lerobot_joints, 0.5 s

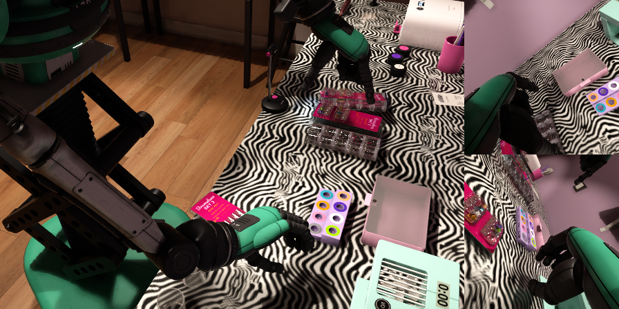R joints -62 144 16 90 -98 -37 173, 583 -190 53, 54 20 -82, 24 90 37, 30, tips 15 25 124, 21 69 125, 4 70 125, -12 70 122, -27 72 109. L joints 71 28 -57 97 37 -89 52, 591 76 199, 0 0 -100, -100 0 0, 72, tips 15 12 123, 15 -105 124, 6 -43 75, -10 -40 68, -22 -39 62. Torso joints 229. Camera 658 -595 614, -28 70 -66, 93 37 0
{"right_j1.pos": -62.1, "right_j2.pos": 144.0, "right_j3.pos": 16.2, "right_j4.pos": 90.4, "right_j5.pos": -98.1, "right_j6.pos": -37.2, "right_j7.pos": 172.7, "right_grip.pos": 31, "right_thumb_x.pos": 15.1, "right_thumb_y.pos": 24.7, "right_thumb_z.pos": 124.3, "right_index_x.pos": 21.0, "right_index_y.pos": 69.3, "right_index_z.pos": 125.4, "right_middle_x.pos": 4.1, "right_middle_y.pos": 69.7, "right_middle_z.pos": 125.1, "right_ring_x.pos": -12.4, "right_ring_y.pos": 69.5, "right_ring_z.pos": 121.7, "right_little_x.pos": -27.4, "right_little_y.pos": 71.8, "right_little_z.pos": 109.3, "left_j1.pos": 70.9, "left_j2.pos": 28.4, "left_j3.pos": -56.6, "left_j4.pos": 97.2, "left_j5.pos": 36.8, "left_j6.pos": -89.0, "left_j7.pos": 52.0, "left_grip.pos": 75, "left_thumb_x.pos": 15.2, "left_thumb_y.pos": 12.2, "left_thumb_z.pos": 123.0, "left_index_x.pos": 15.1, "left_index_y.pos": -105.4, "left_index_z.pos": 123.7, "left_middle_x.pos": 6.3, "left_middle_y.pos": -43.2, "left_middle_z.pos": 74.7, "left_ring_x.pos": -10.1, "left_ring_y.pos": -40.3, "left_ring_z.pos": 67.8, "left_little_x.pos": -21.7, "left_little_y.pos": -38.6, "left_little_z.pos": 62.0, "t1.pos": 229.4}

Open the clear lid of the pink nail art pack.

{"right_j1.pos": -62.1, "right_j2.pos": 144.0, "right_j3.pos": 16.2, "right_j4.pos": 90.4, "right_j5.pos": -98.1, "right_j6.pos": -37.2, "right_j7.pos": 172.7, "right_grip.pos": 64, "right_thumb_x.pos": 14.9, "right_thumb_y.pos": -8.5, "right_thumb_z.pos": 124.3, "right_index_x.pos": 15.8, "right_index_y.pos": 103.2, "right_index_z.pos": 124.7, "right_middle_x.pos": 6.0, "right_middle_y.pos": 44.8, "right_middle_z.pos": 85.8, "right_ring_x.pos": -10.4, "right_ring_y.pos": 39.1, "right_ring_z.pos": 85.1, "right_little_x.pos": -20.4, "right_little_y.pos": 40.4, "right_little_z.pos": 86.3, "left_j1.pos": 70.9, "left_j2.pos": 28.4, "left_j3.pos": -56.6, "left_j4.pos": 97.2, "left_j5.pos": 36.8, "left_j6.pos": -89.0, "left_j7.pos": 52.0, "left_grip.pos": 75, "left_thumb_x.pos": 15.0, "left_thumb_y.pos": 12.0, "left_thumb_z.pos": 123.1, "left_index_x.pos": 15.4, "left_index_y.pos": -105.7, "left_index_z.pos": 124.2, "left_middle_x.pos": 6.3, "left_middle_y.pos": -43.1, "left_middle_z.pos": 74.5, "left_ring_x.pos": -9.6, "left_ring_y.pos": -40.2, "left_ring_z.pos": 66.9, "left_little_x.pos": -20.7, "left_little_y.pos": -38.7, "left_little_z.pos": 59.8, "t1.pos": 229.4}
